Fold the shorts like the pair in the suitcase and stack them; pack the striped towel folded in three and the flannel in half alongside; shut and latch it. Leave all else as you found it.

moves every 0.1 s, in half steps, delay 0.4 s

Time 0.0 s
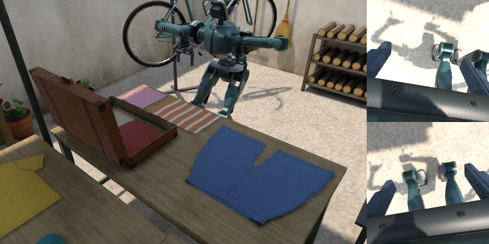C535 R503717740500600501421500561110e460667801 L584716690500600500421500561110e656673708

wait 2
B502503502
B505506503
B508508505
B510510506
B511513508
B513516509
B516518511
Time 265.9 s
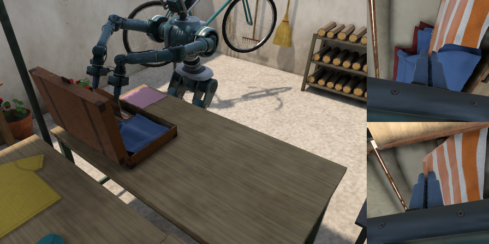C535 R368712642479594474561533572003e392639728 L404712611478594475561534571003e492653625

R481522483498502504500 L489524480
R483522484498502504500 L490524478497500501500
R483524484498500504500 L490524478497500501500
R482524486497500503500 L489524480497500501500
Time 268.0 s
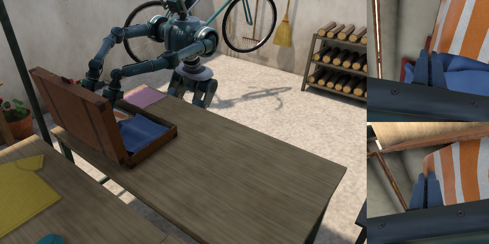C535 R360727632474592469559540570003e396655717 L395727601474592470560540570003e483665633

R516504524 L524504519
R516506524 L525506517
R516510524 L522508519
R514510523500502500500e488496517 L521508518498498499500
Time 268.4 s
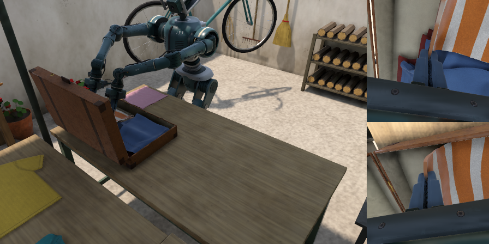C535 R363727635474591469559540570003e394653721 L398727605473591469560541569003e486662629

R514514523e486504522 L521510516
R515514522e488506519 L521512516
R515518522 L521516516
R513520521 L520518515
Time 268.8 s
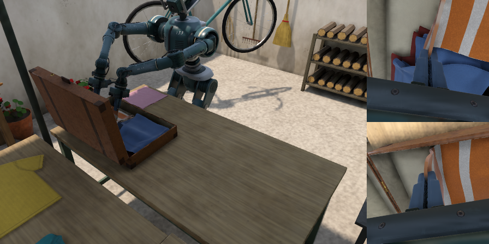C535 R367729640473591469559541569003e391649725 L403728610473591469560541569003e491661626

R513520521e491506516 L518518514
R511520520e489516515 L518518514
R511522520e490518513 L518520514
R512522518e494510508 L519522512
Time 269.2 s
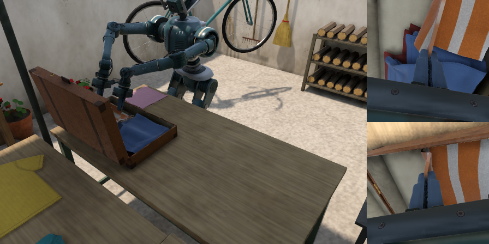C535 R370732644473591469560541569003e389650729 L406731614473591469559541569003e493661624

R512522518 L519520512
R510522517 L519522512
R510524517 L517522512
R510526517 L517524512
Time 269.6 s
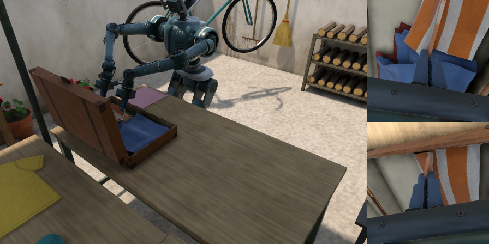C535 R374737648473591469560541569003e387652732 L409735617473591469559541569003e495661623

R508526517e493520510 L517524512
R508526517e492526514 L515522511
R506524516e494524508 L514520508
R504520511e498512505 L513518506
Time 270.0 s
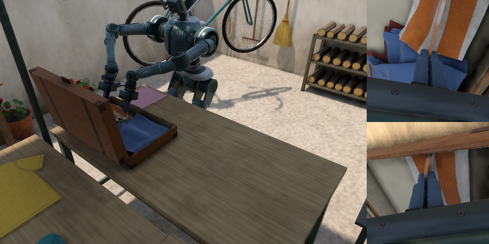C535 R377741651473591469560541569003e386654733 L412739621473591469559541569003e496663622

R503514508 L510516502
R501510507 L508510501
R498506505 L506506501
hold
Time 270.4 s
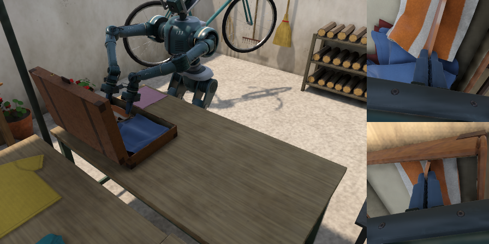C535 R379746654474591469560541569003e385658735 L415744624473591469559541569003e497665621

hold
hold
R498500505502502501510 L503498497500500500510
R499498508502502501518 L505494498500500500518e501490498
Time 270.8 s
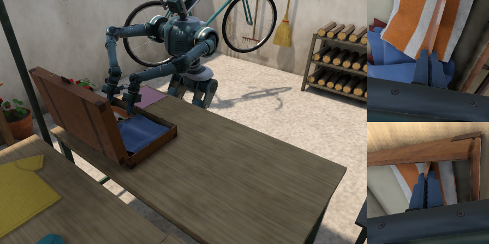C535 R380748655474591469560541569003e385659736 L416745624474591469559541569003e497666621

R507488509502500501500 L507486505501500498500
R512480512503500499505 L508480512503500497506
R513470515504500495500 L513472516506500496500
R515466515507500494503 L514466517507500494500
R515460515507500494500 L513462516507500494500
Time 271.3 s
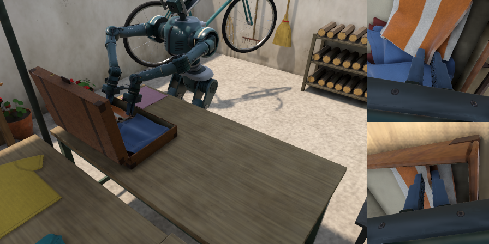C535 R379748656473591470560541569018e384659736 L416745624474591469559541569017e498665621

R513460515508500492503 L513462515507500494506
R511458514508500492500 L513464516508500492500
R513460515508500492503 L511466516508500492503
R513460516507500494500 L511464516507500494500
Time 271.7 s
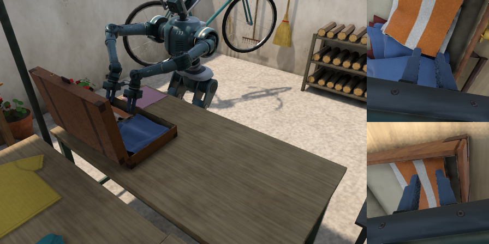C535 R382742659475593472561537570026e384655739 L419739627476593472561537570023e499662620

R513460516506500496503 L513464516507500494503e504474500
R514462517506500496500e502470512 L514466519507500494500
R515462520507500494504 L513468521506500496503
R515462522507500494500 L515468522504500495500
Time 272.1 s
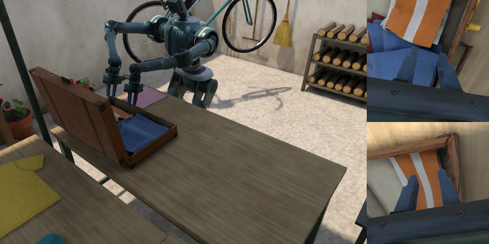C535 R385734662480595477562530572032e383650742 L421731630481595477562530572032e501658619

R515466522506500496500 L515470522505498493500
R512472518504500495500 L511474520504500495500
R509480515503500497500 L509482515503500497500
R505490509 L504492506
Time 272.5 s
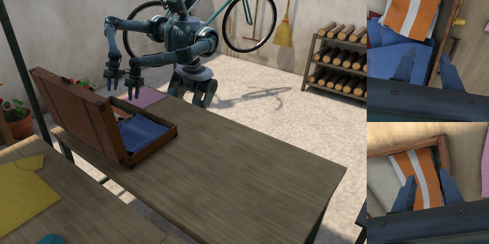C535 R388725666483597482563525573039e383644745 L424724634484597482563524573038e502652619

R501496503 L501498503500500500503
L500500500500500500500
hold
hold
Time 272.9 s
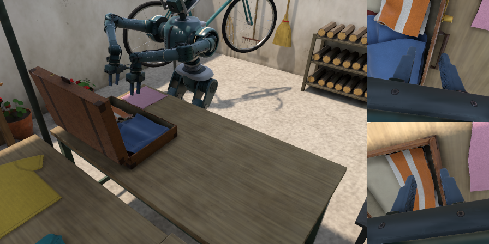C535 R390719670486598485564520574039e383641748 L427718638487598484564520574038e503650619

hold
R510502517501500498503 L507504518503500499500
R520506535504502495500 L516506538503502497500
R529508554505502493500 L522508555504502495500
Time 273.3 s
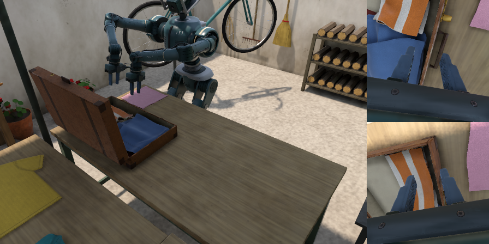C535 R390718670486598485564520574039e383641748 L427718639487598485564520574041e503650619

R537510566507502494500 L527510568507502494503
R544512580508502492500 L533512584509502493500
R550514591508502491503e496498555 L538512593509504493500
R552514597510502491500 L540514598508504491500e474502515
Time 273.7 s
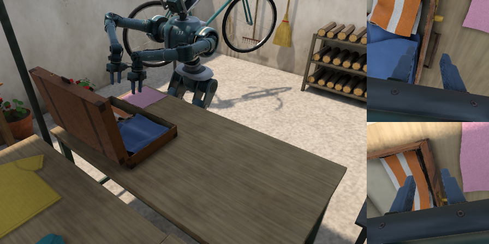C535 R393719675488598487565518574042e383641750 L429719644488598486565518574041e503650619

R552514595510502491500 L540514598508502491500e467500521
R546512584508502491500 L534512587509502493500
R541512572508502492500 L531512575509502493503
R532508557507502494500 L525508559507502494500
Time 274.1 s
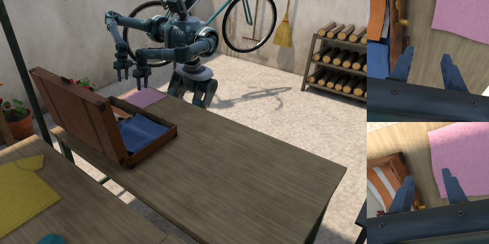C535 R403722693493599492567510574045e381641761 L436721662493599493567510574044e500651620

R524506545506502496500 L518506545504502495500
R513504525 L509504526
L503502508
hold
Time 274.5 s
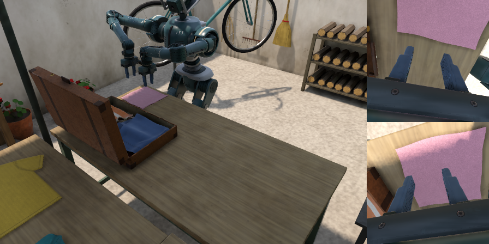C535 R413724710499600498568502573045e381642773 L444724680499600499568502573047e494653624

hold
hold
hold
R500504500 L500504500
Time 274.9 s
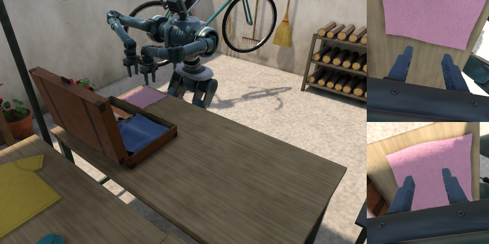C535 R415725715500600500569500573045e381644776 L446725685500600500569500573047e491654626

R500514500e500512500 L500514500e500512500
R500530500e502528501 L500530500e500528500
R500544500e500542500 L500546500e500544500
R500554500e499548497 L500554500e500550500
R500552500e499546497 L500550500e500548500
R500546500e500546500 L500546500e500546500
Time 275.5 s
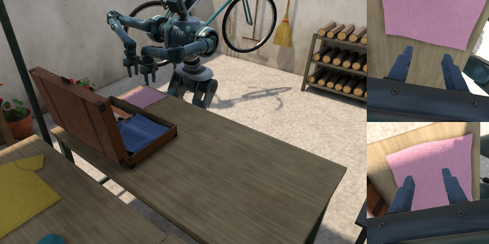C535 R415726715500600500569500573045e381645776 L446726684500600500569500573047e491655626

R500542500e499544502 L500542500e500542500
R500540500e500542500 L500540500e500540500
R500540500e500540500 L500540500e500540500
R500538500e502538501 L500538500e500540500
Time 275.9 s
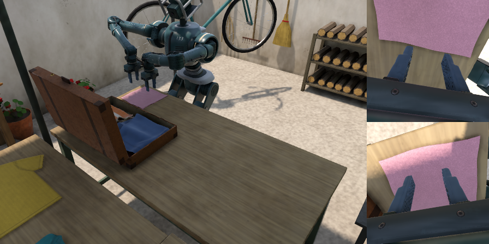C535 R415737715500600500569500573045e381654776 L446737684500600500569500573047e491665626

R500530500e502536505 L500530500e503536499
L500514500
R500502500
hold
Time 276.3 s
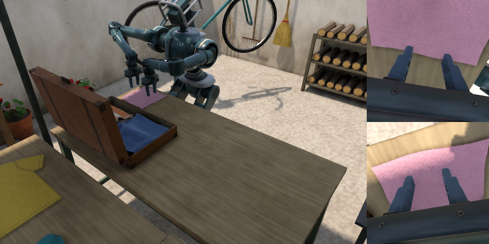C535 R415746715500600500569500573045e381663776 L446746684500600500569500573047e491674626

hold
hold
R500508500 L500508500
R500514500 L500514500
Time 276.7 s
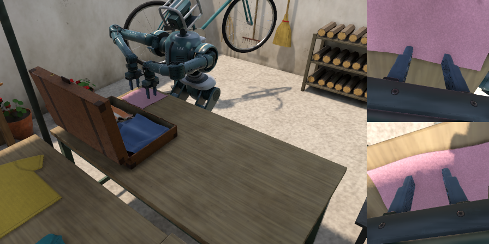C535 R415749715500600500569500573045e381668776 L446749684500600500569500573047e491678626

R500522500 L500522500
R501528498e493524495 L502528501
R500530500e493534501 L502530501
R500528500 L500528500
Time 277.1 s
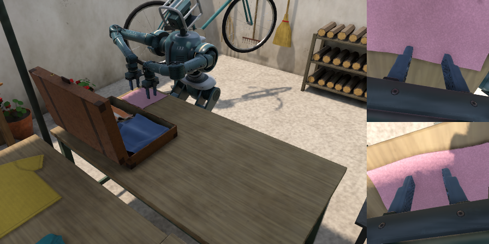C535 R415750715500600500569500573045e381668776 L446750684500600500569500573047e491679626

R502524501 L500524500
R500518500 L502518501
R500510500 L502512501500500500497
R500510500
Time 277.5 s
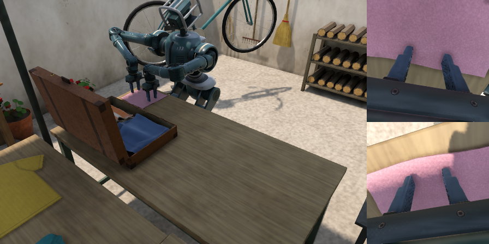C535 R415755715500600500569500573045e380673775 L446755684500600500569500573047e490682626

hold
hold
hold
hold
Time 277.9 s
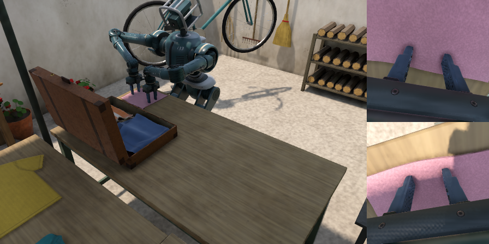C535 R415758715500600500569500573045e379675774 L446758685500600500569500573046e490683626

R500510500499500497495 L500512500501500498495
hold
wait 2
R499510502500502500494 L501512498500502500494
hold
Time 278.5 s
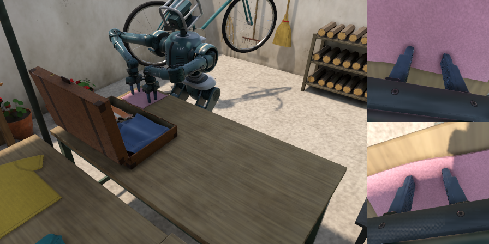C535 R415758715500600500569500573040e379675774 L446758685500600500569500573044e490683626

hold
hold
R499510502502500501493 L501512498501500498494
hold
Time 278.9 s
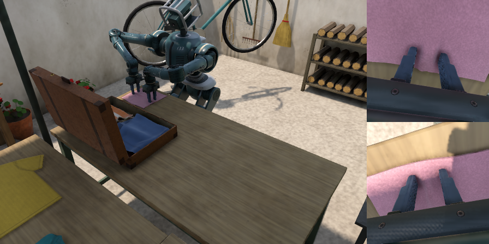C535 R415758715501600500569500573035e379675775 L446758685500600500569500572034e490684626

hold
hold
R497510501500500500494 L501512498498500499493
hold
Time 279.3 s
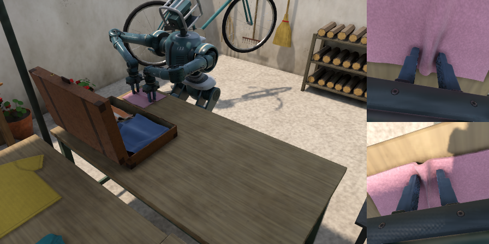C535 R415758715500600500569500572028e379675775 L446758685500600501569500572029e490684626

hold
hold
R499510502501500498494 L503512499501500498494
hold
hold
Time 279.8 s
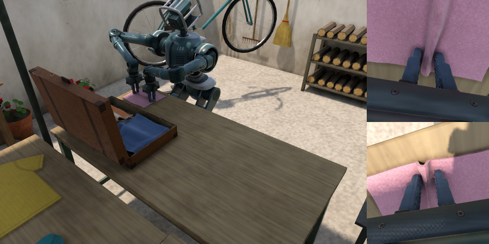C535 R415758715500600500569500573022e379675774 L446758685500600500569500572022e490683626

hold
R497510501500500500494 L501512498500500500494
hold
hold
hold
